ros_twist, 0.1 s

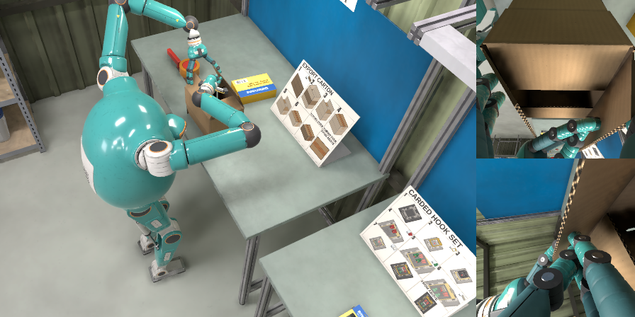R 430 173 272, 66 71 -25, -19 -16 -97, 0, tips 0 22 143, 12 22 158, -12 18 157. L 384 228 234, 5 -50 -86, 100 4 3, 126, tips 0 81 142, 12 -71 148, -12 -66 149. Base. Camera -226 -1187 1571, 32 54 -78, 89 -44 6

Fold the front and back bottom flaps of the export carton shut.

right_twist: {linear: {x: 0.018, y: 0.007, z: -0.026}, angular: {x: 0.00, y: 0.00, z: 0.00}}
right_gripper: {position: 0.000}
right_thumb: {thumb_x: 0.000, thumb_y: -0.019, thumb_z: 0.020}
right_index: {index_x: 0.000, index_y: -0.022, index_z: -0.011}
right_middle: {middle_x: 0.000, middle_y: -0.010, middle_z: 0.000}
left_twist: {linear: {x: 0.000, y: 0.000, z: 0.000}, angular: {x: 0.00, y: 0.00, z: 0.00}}
left_gripper: {position: 0.122}
left_thumb: {thumb_x: 0.000, thumb_y: 0.000, thumb_z: 0.000}
left_index: {index_x: 0.000, index_y: -0.006, index_z: -0.010}
left_middle: {middle_x: 0.000, middle_y: 0.000, middle_z: 0.000}
cmd_vel: {linear: {x: 0.000, y: 0.000}, angular: {z: 0.00}}
